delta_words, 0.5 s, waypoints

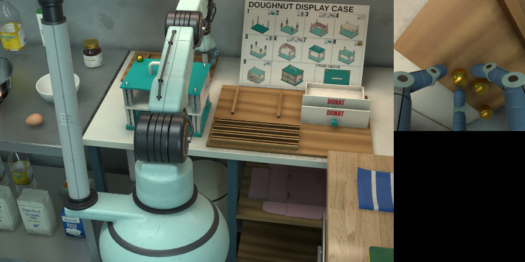R -11 1055 1736, 1 100 5, -13 -5 99, 40, tips 0 -28 146, 24 14 147, -24 14 147. Base. Camera 1088, -2 61 79, 100 3 0

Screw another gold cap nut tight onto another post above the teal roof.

R down 2 away 1 tipnear 1 close 6t500502500i496498499m504498499 B500500500
